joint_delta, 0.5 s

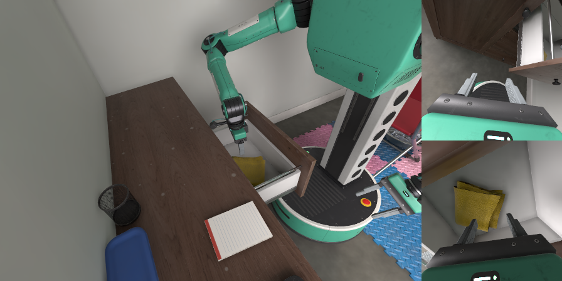R joints 68 38 -99 111 -113 75 -91, 484 -131 703, -7 3 -100, -21 -98 -1, 68. L joints 34 82 -122 134 -56 -45 141, 245 297 679, 58 -34 -74, -1 -91 42, 66. Torso joints 588. Camera 782 423 1342, -22 -70 -68, -91 40 -12

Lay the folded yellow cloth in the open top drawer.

R436465524454593473577456 L500500500500499500500500
